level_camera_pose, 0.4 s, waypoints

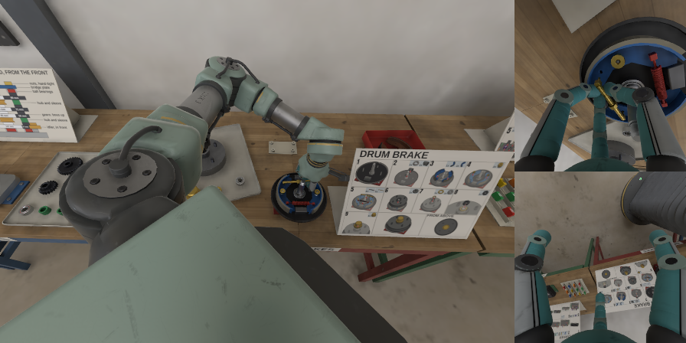R 522 224 -148, 0 100 0, -67 0 74, 142, tips 0 -82 147, 71 41 147, -71 41 147. L 172 587 391, 5 98 20, 0 20 -98, 2, tips 0 14 146, 6 -4 144, -5 -4 145. Base. Head 48 54. Camera 683, 0 81 59, 100 0 0
R630556213500600500433500574142t500500500i500500500m500500500 L543647348505598520500520402002t500500500i500500500m500500500 B500500500 E500500

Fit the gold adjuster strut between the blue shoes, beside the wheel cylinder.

R631556213500600500433500574142 L543648348505598519501519402003t500484491i484510489m518511486
